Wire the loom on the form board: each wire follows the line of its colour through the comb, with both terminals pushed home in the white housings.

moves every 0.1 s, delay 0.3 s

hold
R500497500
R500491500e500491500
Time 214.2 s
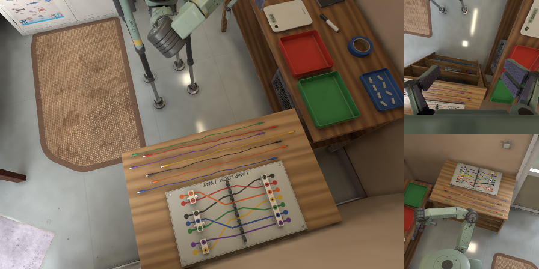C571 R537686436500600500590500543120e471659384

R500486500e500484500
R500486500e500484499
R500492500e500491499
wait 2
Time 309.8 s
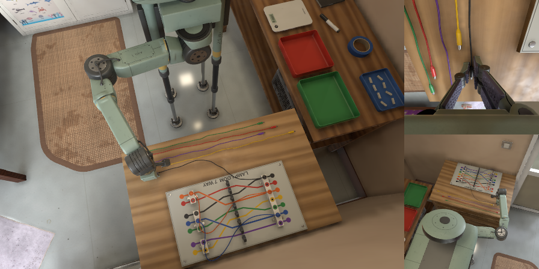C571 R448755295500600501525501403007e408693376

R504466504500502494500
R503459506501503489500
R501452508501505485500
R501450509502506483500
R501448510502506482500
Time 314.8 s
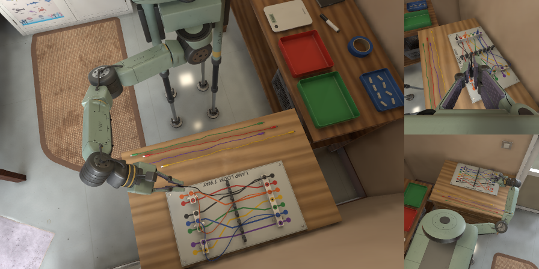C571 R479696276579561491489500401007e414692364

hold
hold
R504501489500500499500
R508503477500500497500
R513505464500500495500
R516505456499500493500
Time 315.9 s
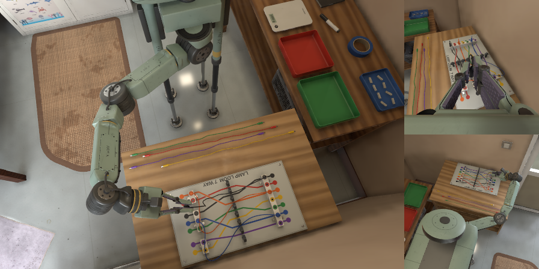C571 R486699257584553494493501400007e428695347

R507540500e491521506
R490546511500501499500e478526516
R483546517
R487543520
R494541520
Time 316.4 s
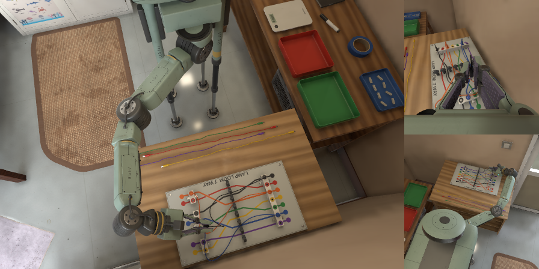C571 R500712246586550493492500400007e438701338

R496535513
R496528507
R498517502
R499508500
hold
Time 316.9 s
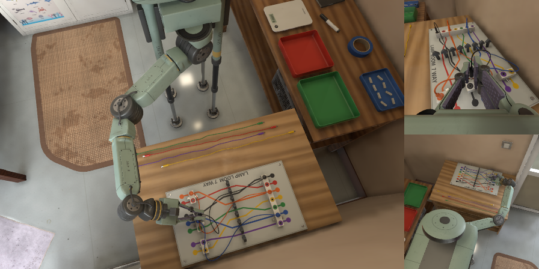C571 R495735255587550492491500400007e427715348

hold
hold
R500502500
R500505500
R500506500
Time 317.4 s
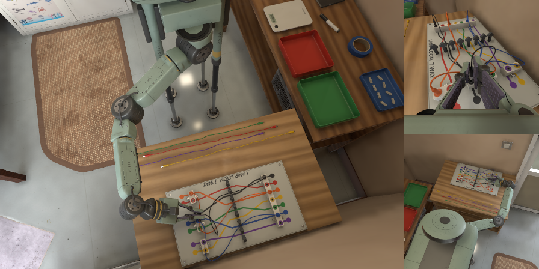C571 R494740255586550493492500400007e427718348

R500504500
R500502500
hold
R500502500
hold
hold
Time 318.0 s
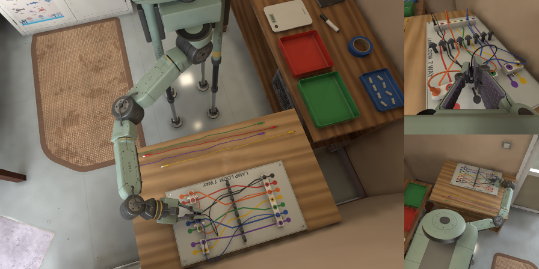C571 R494741255586550493492500400007e427719349

R499503501
R497504501
R497504500
R497504500
hold
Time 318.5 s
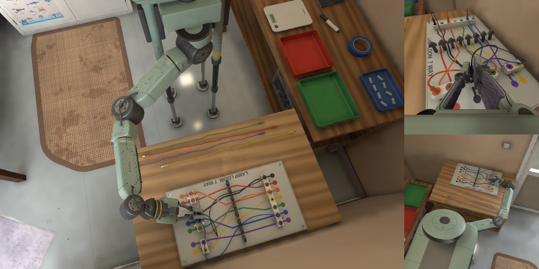C571 R494742255586550493491500400007e427719349

hold
R495503500
R493502500
R492501500
R492501501
R493502501
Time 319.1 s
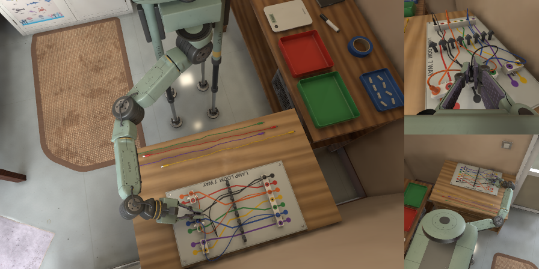C571 R493742255587549493492500400007e427719349

R494502501
hold
R497501501
R499500500
R501500500
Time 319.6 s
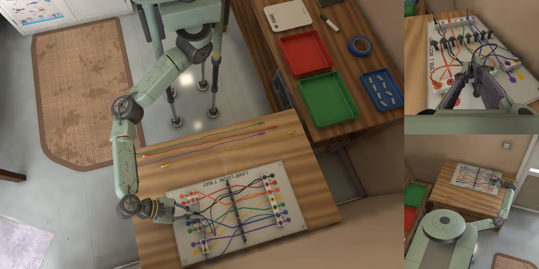C571 R491741255587549493492500400007e427719349

R502502501
R501504501
hold
hold
R501507500
